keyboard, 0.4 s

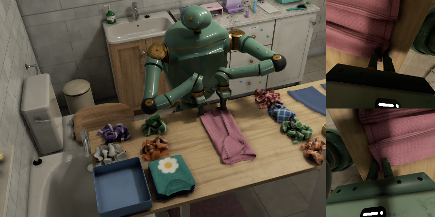R 133 1226 1512, 13 99 -9, 22 -12 -97, 16. L 262 1227 1546, 2 99 -12, -22 12 97, 16. Base. Camera 1243, -4 62 79, 100 7 0

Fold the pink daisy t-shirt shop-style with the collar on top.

R> x6 L> x6
